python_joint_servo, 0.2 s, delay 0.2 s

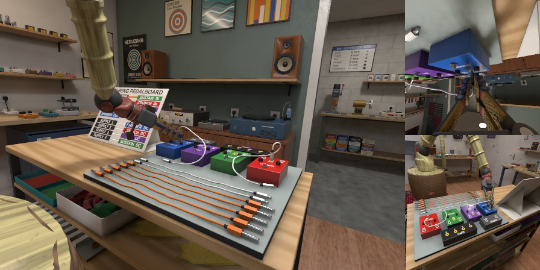R joints -42 44 18 87 -97 54 146, 720 322 91, 82 -34 -46, 39 92 0, 9. Torso joints 254. Camera 120 -207 253, 81 55 -20, 57 -82 4
arm.servo_j([-0.733, 0.768, 0.320, 1.523, -1.690, 0.941, 2.549])
arm.gripper.move(0.009)
torso.move(0.254)

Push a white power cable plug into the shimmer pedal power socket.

arm.servo_j([-0.729, 0.785, 0.322, 1.510, -1.690, 0.935, 2.548])
arm.gripper.move(0.006)
